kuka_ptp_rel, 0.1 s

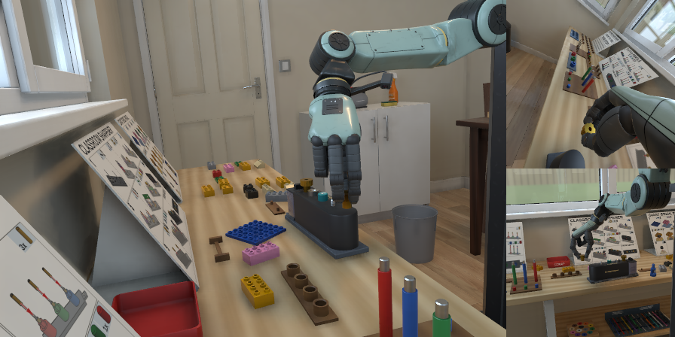R joints 11 3 87 33 -73 -65, 537 30 133, 0 0 -100, 66 75 0, 16, tips 19 39 148, 31 75 150, 7 75 149, -13 52 68. Torso joints 810. Base. Camera 955 542 325, -42 -88 -21, -89 45 -9

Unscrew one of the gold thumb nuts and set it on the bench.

PTP_REL {A1 -1.04, A2 -0.92, A3 0.41, A4 -1.45, A5 3.05, A6 4.22}
GRIP(1.4)
